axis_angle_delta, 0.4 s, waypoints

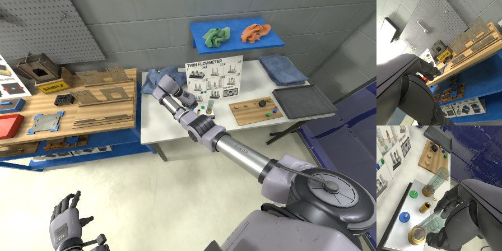R 594 -353 958, 0 -1 -100, -68 -73 0, 35, tips 16 21 124, 23 71 125, 5 72 125, -12 43 56, -28 40 51. L 434 321 1017, 48 6 -88, -88 8 -47, 96, tips 15 12 123, 26 -105 124, 5 -106 125, -16 -106 122, -40 -102 103. Base. Head -39 62. Camera 211 -40 1614, 37 -29 -88, -63 -78 0

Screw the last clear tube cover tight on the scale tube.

right position: -0.3 0.0 -0.2; rotation: 0.01 0.01 1.00 40.8; gripper: 4.1; thumb: 0.0 -0.2 -0.1; index: 0.0 0.4 0.0; middle: 0.0 0.3 0.0; ring: 0.0 -0.1 0.1; little: 0.0 -0.1 0.0
left position: -0.1 0.0 0.0; rotation: 0.05 0.99 -0.15 0.3
base: 0.0 0.0 0.0
